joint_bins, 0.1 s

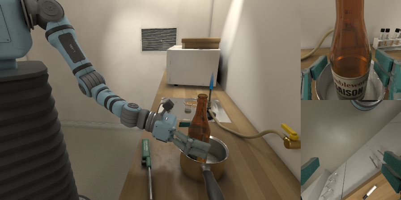R joints 70 0 45 0 -115 0, 553 -212 226, 0 0 -100, 0 100 0, 120. L joints 22 16 60 -64 -29 -96, 581 467 99, 78 59 -21, 60 -80 -1, 96. Torso joints 487. Camera 817 106 383, -75 54 -37, 59 81 -2

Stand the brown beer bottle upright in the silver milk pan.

128 128 129 128 128 128 255 124 128 137 135 125 120 204 128
